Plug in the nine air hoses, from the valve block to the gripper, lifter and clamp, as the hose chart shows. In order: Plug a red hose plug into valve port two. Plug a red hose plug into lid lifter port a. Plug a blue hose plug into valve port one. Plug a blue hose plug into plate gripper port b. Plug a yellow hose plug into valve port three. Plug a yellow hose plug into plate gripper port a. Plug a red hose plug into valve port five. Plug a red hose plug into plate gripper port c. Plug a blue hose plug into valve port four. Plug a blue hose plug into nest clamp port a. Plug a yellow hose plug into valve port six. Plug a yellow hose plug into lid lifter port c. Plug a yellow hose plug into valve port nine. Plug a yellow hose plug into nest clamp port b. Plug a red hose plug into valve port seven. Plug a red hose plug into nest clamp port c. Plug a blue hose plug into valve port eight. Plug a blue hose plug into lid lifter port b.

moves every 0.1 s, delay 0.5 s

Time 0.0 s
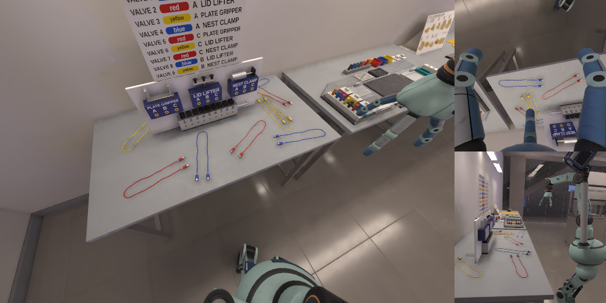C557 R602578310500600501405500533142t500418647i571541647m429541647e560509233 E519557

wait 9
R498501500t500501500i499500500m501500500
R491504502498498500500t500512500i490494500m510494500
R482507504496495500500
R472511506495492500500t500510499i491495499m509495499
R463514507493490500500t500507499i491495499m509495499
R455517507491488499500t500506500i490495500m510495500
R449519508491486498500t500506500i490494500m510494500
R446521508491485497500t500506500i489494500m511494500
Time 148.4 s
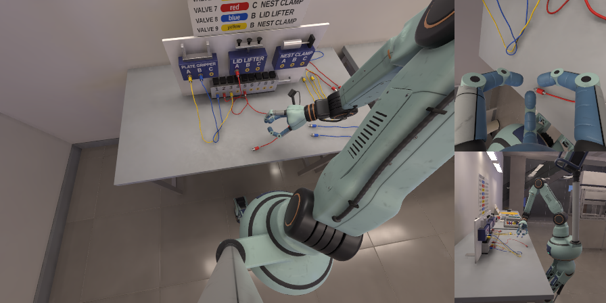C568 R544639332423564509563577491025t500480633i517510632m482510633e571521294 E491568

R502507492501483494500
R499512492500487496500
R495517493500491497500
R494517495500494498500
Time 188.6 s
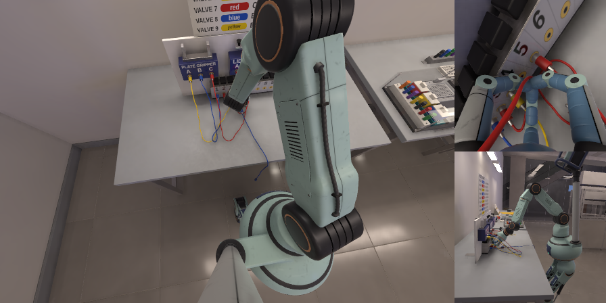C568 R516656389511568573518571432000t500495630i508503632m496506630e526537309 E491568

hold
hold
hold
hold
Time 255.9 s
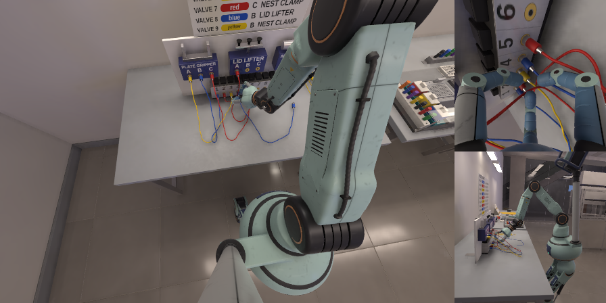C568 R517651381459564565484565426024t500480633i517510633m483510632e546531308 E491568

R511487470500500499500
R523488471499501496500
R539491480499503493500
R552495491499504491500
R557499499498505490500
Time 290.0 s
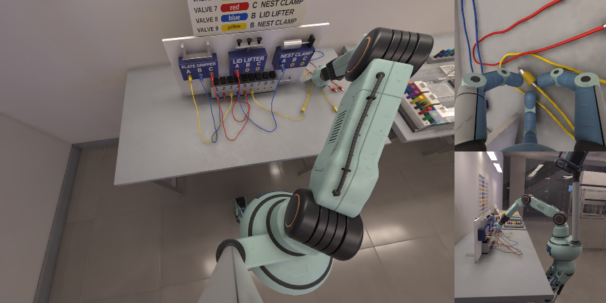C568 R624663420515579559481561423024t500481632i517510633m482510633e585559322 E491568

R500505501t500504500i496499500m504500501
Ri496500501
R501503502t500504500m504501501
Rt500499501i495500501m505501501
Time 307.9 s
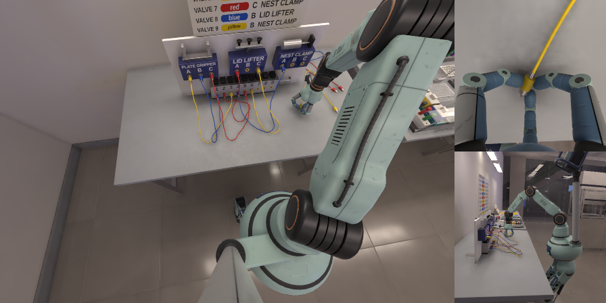C568 R597663371500600500589500454016t500481632i511506631m485508631e574539313 E491568

R496511481500514500500
R489513482500508499500
R487511487500504499500
R490507491
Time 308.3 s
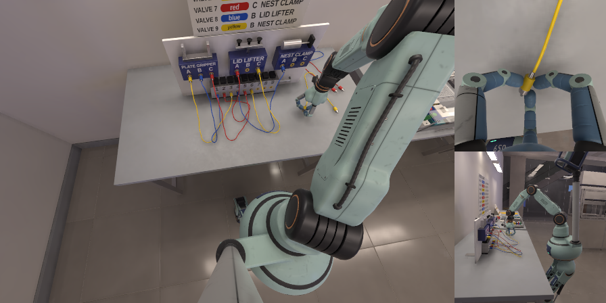C568 R600660365500600499579500438017t500481632i511506631m485508632e575536310 E491568

R495504495
hold
hold
hold
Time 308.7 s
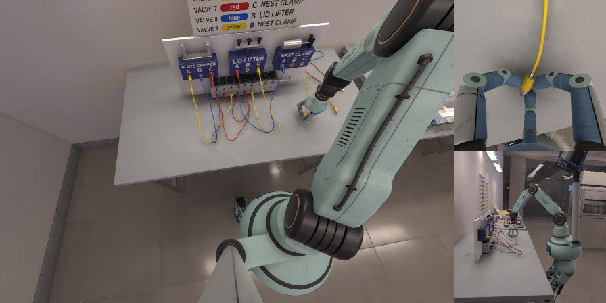C568 R599664357500600499563500423017t500481632i511506631m485508632e575534308 E491568

hold
hold
hold
Rt500505497i501498500m501497499
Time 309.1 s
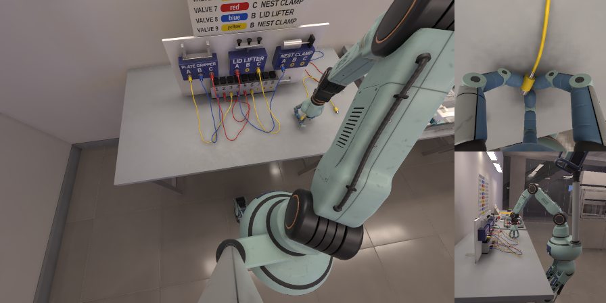C568 R596666355500600499562499422017t500481632i511506631m485508632e574534308 E491568

R500501500t500502499i500499500m500499500
Rt500499500i501501500m499500500
Rt500497500i503502500m497501500
Rt500495500i505502500m496502500
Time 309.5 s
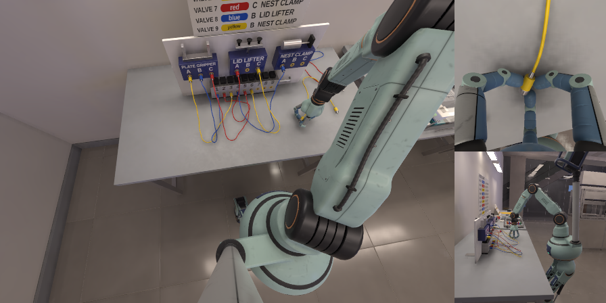C568 R596666355500600499562499422017t500481632i511506631m485508632e574534308 E491568

Rt500488500i514507501m488506500
Rt500491501i512507501m491505500
R500498500t500495500
R500495500
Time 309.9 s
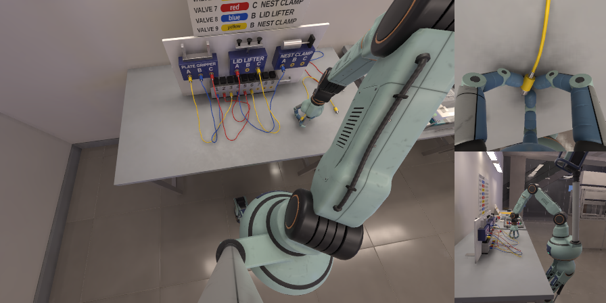C568 R596666355500600499562499422018t500480632i511507631m485509632e574534308 E491568

R500492500
R500486500
R500481500
R500479500
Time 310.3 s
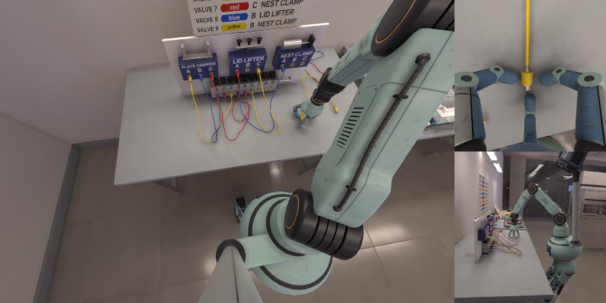C568 R596666355500600499562499422039t500470633i522512632m476513632e574534308 E491568

R500481500
R500488500
hold
hold
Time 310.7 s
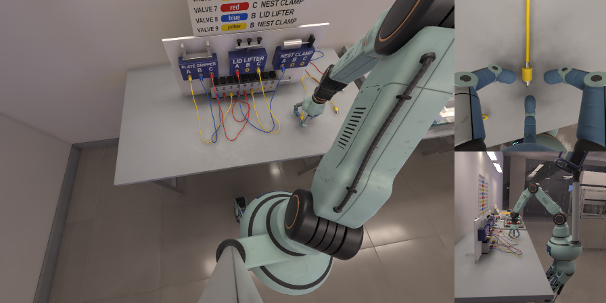C568 R596662355500600499562499422044t500469633i526515632m474515632e573532306 E491568

hold
hold
hold
R501497501499496501500t500510500i492495500m509495500
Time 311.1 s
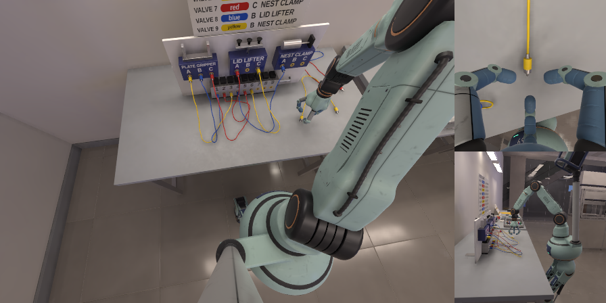C568 R596655355500600499563499422044t500469633i526515632m474515632e571528302 E491568

R501494503498492502500
R502493504497488502500t500506500i496498500m504498500
R502495505496484503500t500502500i497498500m503498500
R502496506496481504500t500502500i498499500
R502496507495478505500t500498500i499499500m501500500
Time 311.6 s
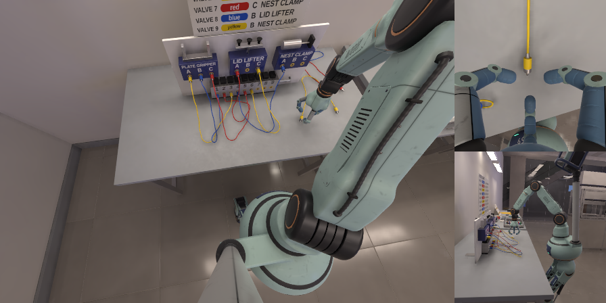C568 R596655355500600499563499422044t500470633i526515632m474515632e571528302 E491568

R503496507494477505500t500501499i495497498m505498498
R503497508495477506500i498499499m502499499
R502497508496477507500t500504498i495497497m505497497
R503496508496477507500t500501500i502501501m498501501
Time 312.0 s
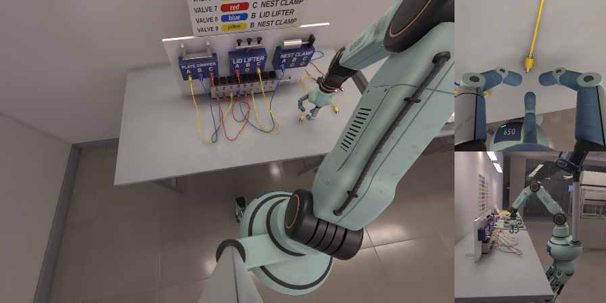C568 R597652356497600494578499437028t500478633i519511632m481511632e572529303 E491568

R503496508496477507500t500500501m498501502
R503497508496477508500
R503496508496477509500i501501501
R503496508497478509500
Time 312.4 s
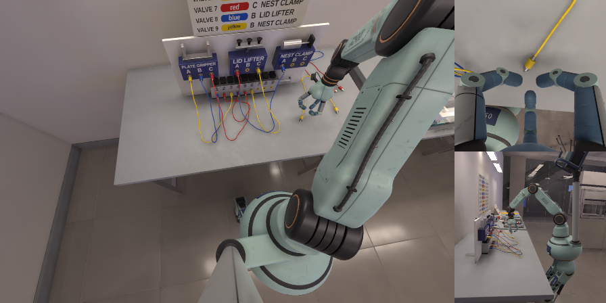C568 R598650359492598484595502468022t500479632i516509631m484509631e574533307 E491568

R503496508497478509500
R503496508497478510500
R503496508497478510500
R503497508498478510500
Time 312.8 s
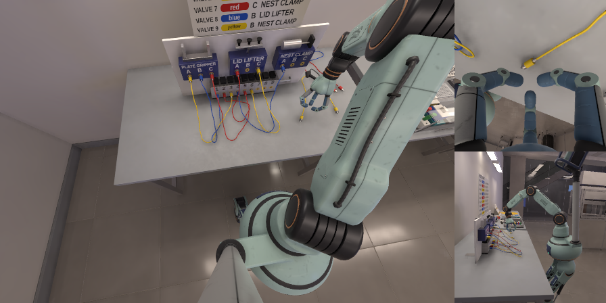C568 R599648362488596475599513502024t500480632i517510632m483510633e576539312 E491568

R502497508498478511500
R502497507498478512500
R502497507499479512500
R502497507499479512500
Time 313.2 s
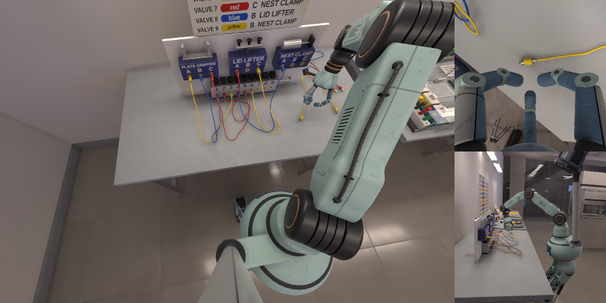C568 R600646366485593466590527534024t500480632i517510633m483510633e579546316 E491568

R502498506499481511500
R501502503499484510500
R500508499499487508500
R498514496500490506500
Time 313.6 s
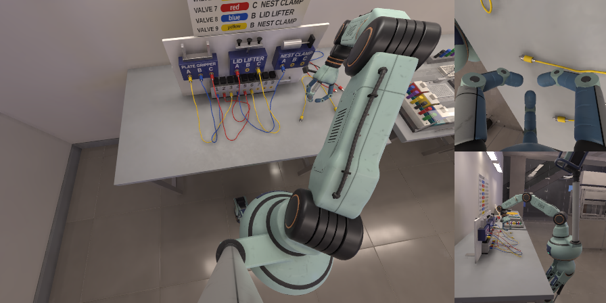C568 R601645369482589458568542561024t500480632i517510633m483510633e581554321 E491568

R497515495500494504500
R498512495500497502500
R499507497
hold
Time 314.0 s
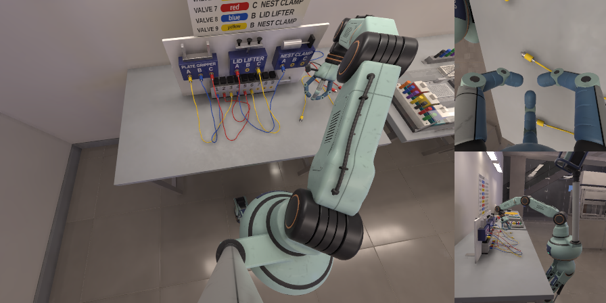C568 R602644370480586452541551575024t500480632i517510633m483510633e582562324 E491568

hold
hold
R497508493
R494517486
